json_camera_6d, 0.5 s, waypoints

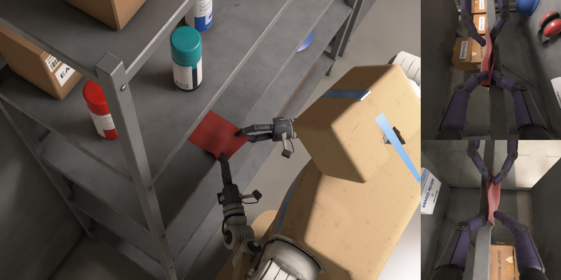R 89 -13 1789, -99 13 -4, -2 -40 -92, 1, tips 0 -6 148, 0 12 149. L 37 55 1761, -17 -89 42, 0 42 91, 0, tips 0 7 147, 0 -10 148. Camera 2578, 0 -40 -91
{"right": {"position": [0.089, -0.013, 1.789], "rotation": [0.134, 0.908, -0.397, -0.015, -0.399, -0.917], "gripper": 0.001, "thumb": [0.000, -0.006, 0.148], "index": [0.000, 0.012, 0.149]}, "left": {"position": [0.037, 0.055, 1.761], "rotation": [0.985, -0.153, 0.075, -0.004, 0.422, 0.907], "gripper": 0.000, "thumb": [0.000, 0.007, 0.147], "index": [0.000, -0.010, 0.148]}}

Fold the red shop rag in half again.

{"right": {"position": [0.088, -0.013, 1.789], "rotation": [0.134, 0.908, -0.398, -0.016, -0.400, -0.917], "gripper": 0.000, "thumb": [0.000, 0.024, 0.128], "index": [0.000, -0.031, 0.120]}, "left": {"position": [0.036, 0.054, 1.761], "rotation": [0.985, -0.154, 0.076, -0.004, 0.421, 0.907], "gripper": 0.000, "thumb": [0.000, -0.021, 0.129], "index": [0.000, 0.033, 0.119]}}
